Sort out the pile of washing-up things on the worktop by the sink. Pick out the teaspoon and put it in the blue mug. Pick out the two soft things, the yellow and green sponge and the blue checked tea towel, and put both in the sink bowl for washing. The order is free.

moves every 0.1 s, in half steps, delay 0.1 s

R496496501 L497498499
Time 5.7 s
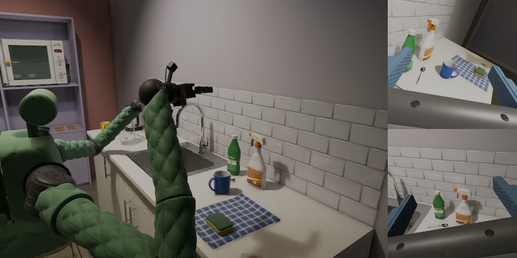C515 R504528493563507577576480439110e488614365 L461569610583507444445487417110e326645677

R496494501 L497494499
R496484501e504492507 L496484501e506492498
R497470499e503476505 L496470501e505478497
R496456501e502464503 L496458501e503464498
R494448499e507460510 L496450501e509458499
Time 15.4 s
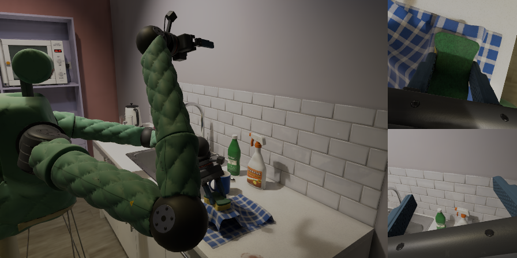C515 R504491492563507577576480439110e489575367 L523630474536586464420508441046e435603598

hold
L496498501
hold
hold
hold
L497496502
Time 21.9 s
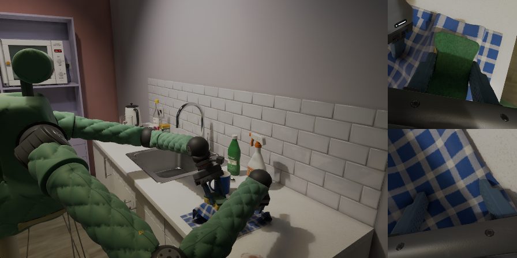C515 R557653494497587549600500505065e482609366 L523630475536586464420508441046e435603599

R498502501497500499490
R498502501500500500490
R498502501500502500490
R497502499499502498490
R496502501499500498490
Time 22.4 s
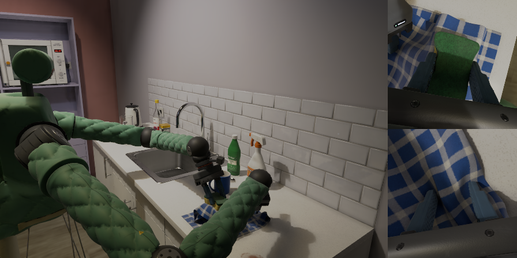C515 R557653494498587549600500505046e482609366 L523630475536586464420508441046e435603599

R496502501500500500490
R498502501500500500490
R498502501500500500490
R497502502499500498490
R497502502499500498490
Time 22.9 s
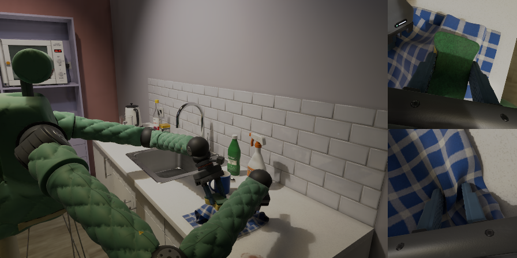C515 R557653494498587549600500505020e482609366 L524630475536586464420508440046e435603599

R498502501499500498490
R498502501500500500490
R498504501500500500494
R498504501499500498494
hold
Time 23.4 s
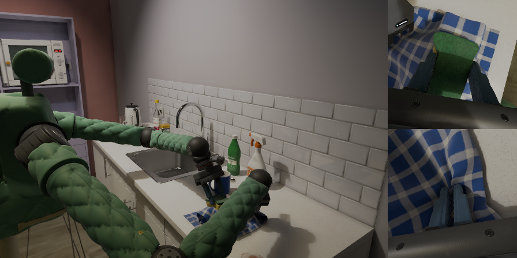C515 R557653494497587549600500506006e482609366 L524630475536586464420508440046e435603599

hold
hold
R499504503500502500490
hold
L486482497
L475466495
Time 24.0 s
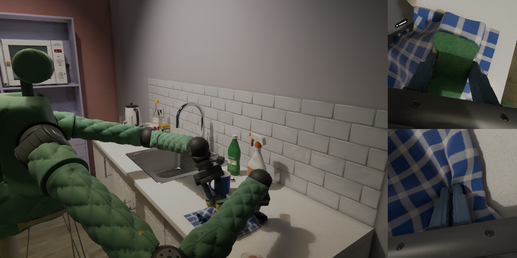C515 R557653494497587549600500505005e482609366 L523630475536586464420508440046e435603599

L468456492
L466452492
L467454491
L469460494
L471460493
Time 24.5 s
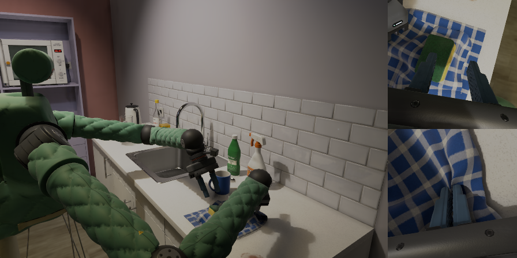C515 R557653494498587549600500505005e482609366 L517621473536586464420508440044e435599600

L472458495
L471458493
L469460494
L471460493
L471460493
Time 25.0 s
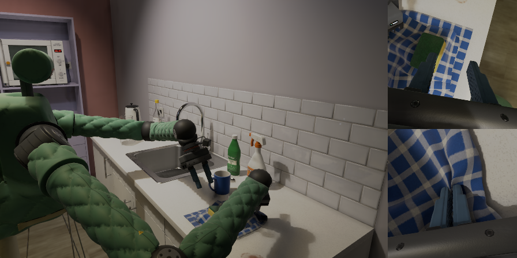C515 R557653494498587549600500505005e482609366 L510611471536586464420508440044e436594601

L472462495
L475466495
L482476498
hold
hold
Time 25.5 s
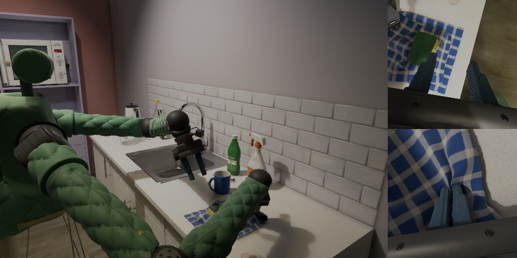C515 R557653494498587549600500505005e482609366 L504603470536586464420508441044e437589601

hold
hold
hold
L497496499
hold
L497498499
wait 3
